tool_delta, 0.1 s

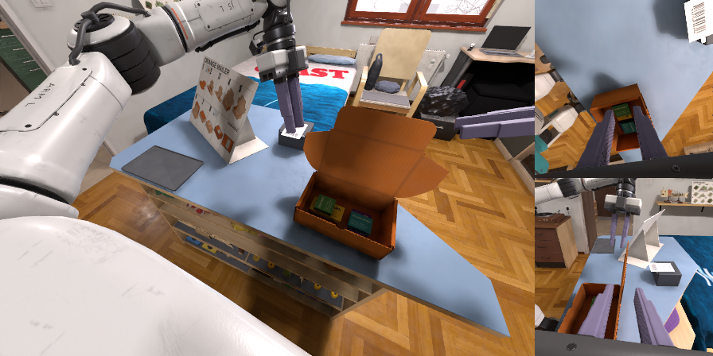R 384 187 316, -83 41 39, 47 11 88, 34. L 72 249 431, 25 93 -28, 63 7 77, 31. Base. Head 28 46. Camera 470, 0 72 69, 100 0 0

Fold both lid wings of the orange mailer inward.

L499529498496495479503 B500500500 E499500
